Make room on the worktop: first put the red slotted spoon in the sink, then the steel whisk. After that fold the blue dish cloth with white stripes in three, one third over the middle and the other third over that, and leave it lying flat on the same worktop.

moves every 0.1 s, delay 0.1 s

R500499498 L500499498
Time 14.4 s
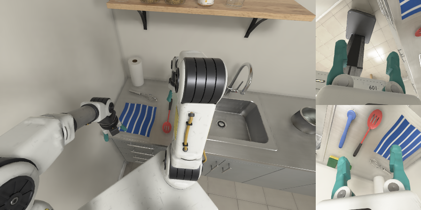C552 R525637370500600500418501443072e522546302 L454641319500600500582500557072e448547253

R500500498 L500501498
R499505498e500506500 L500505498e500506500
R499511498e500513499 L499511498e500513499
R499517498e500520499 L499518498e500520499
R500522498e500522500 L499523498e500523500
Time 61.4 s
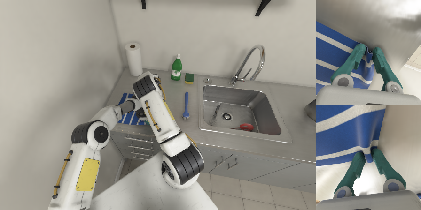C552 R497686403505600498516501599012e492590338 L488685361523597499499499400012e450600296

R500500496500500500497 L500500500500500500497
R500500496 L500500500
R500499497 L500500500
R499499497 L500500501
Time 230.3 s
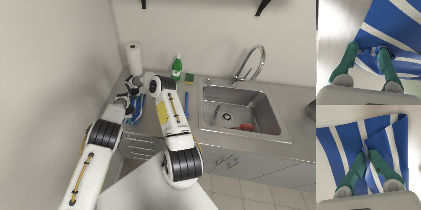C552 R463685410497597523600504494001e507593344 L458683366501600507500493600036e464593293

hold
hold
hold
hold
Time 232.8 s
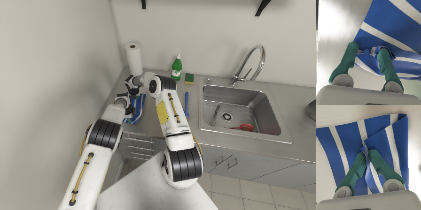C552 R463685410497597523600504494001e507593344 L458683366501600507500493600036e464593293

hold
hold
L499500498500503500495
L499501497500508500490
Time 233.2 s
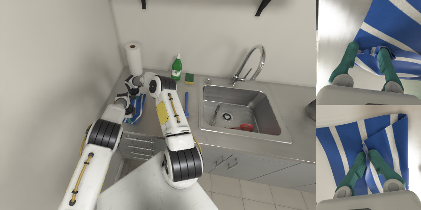C552 R463685410497597523600504494001e507593344 L458683366501600507500493600036e463593293

L498501496500512501500
L497500495500514501484
L496500495500515501500
L495500495500515501494
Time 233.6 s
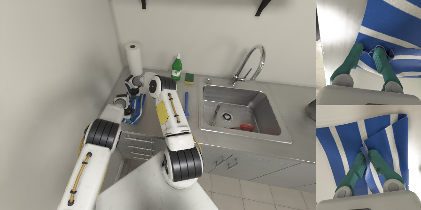C552 R463685410497597523600504494001e507593344 L458684365501600507517493598020e463593293

L495499495501515501500
L495499495501515501496
L496499496500513501500
L497500496500510501500
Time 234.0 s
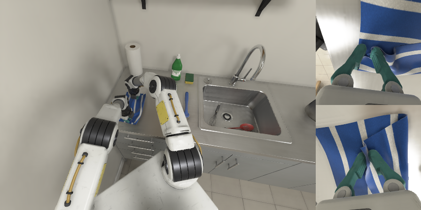C552 R463685410497597523600504494001e507593344 L456684364501600507537493593009e461591293

L498500497500506500500
L499499498
hold
hold
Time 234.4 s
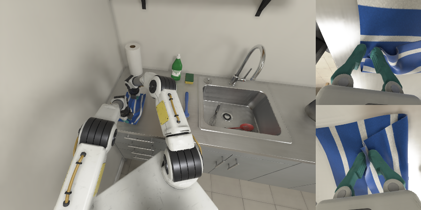C552 R463685410497597523600504494001e507593344 L455684363501600507543493590009e460590293

hold
hold
hold
hold
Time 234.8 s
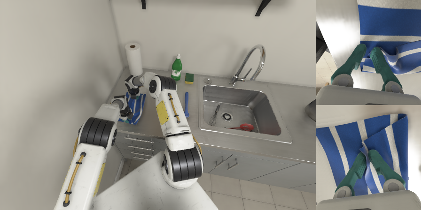C552 R463685410497597523600504494001e507593344 L455684364501600507543493590009e460590293

hold
hold
hold
hold
hold
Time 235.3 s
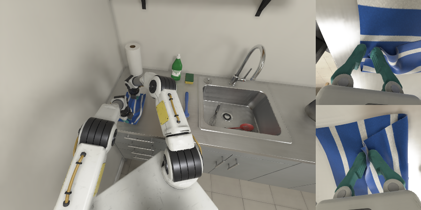C552 R463685410497597523600504494001e507593344 L455684364501600507543493590009e460590293

hold
hold
hold
hold
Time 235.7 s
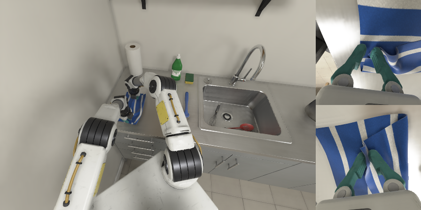C552 R463685410497597523600504494001e507593344 L455684364501600507543493590009e460590293

hold
hold
hold
hold
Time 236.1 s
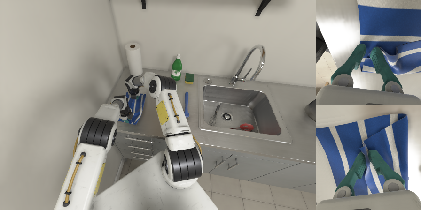C552 R463685410497597523600504494001e507593344 L455684364501600507543493590009e460590293

hold
hold
hold
hold
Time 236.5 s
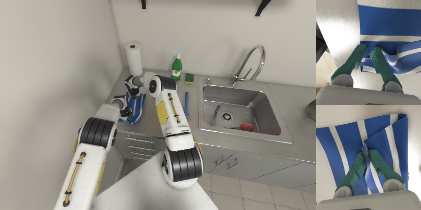C552 R463685410497597523600504494001e507593344 L455684364501600507543493590009e460590293

hold
hold
hold
hold
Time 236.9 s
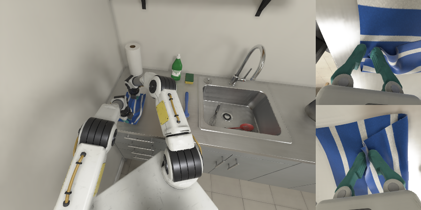C552 R463685410497597523600504494001e507593344 L455684364501600507543493590009e460590293

hold
hold
hold
hold
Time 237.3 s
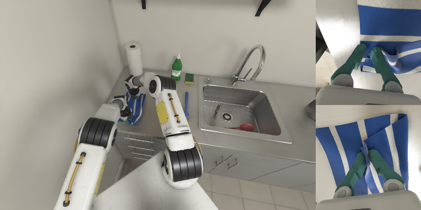C552 R463685410497597523600504494001e507593344 L455684364501600507543493590009e460590293

hold
hold
hold
hold
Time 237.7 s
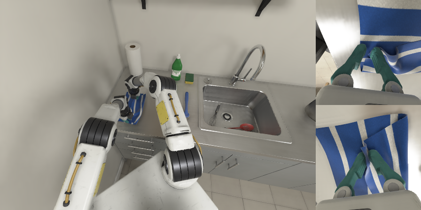C552 R463685410497597523600504494001e507593344 L455684364501600507543493590009e460590293

hold
hold
hold
hold
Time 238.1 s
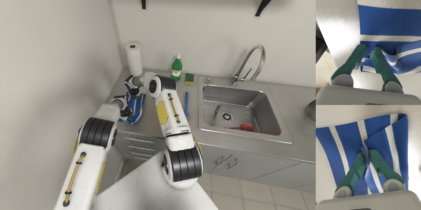C552 R463685410497597523600504494001e507593344 L455684364501600507543493590009e460590293

hold
hold
hold
hold
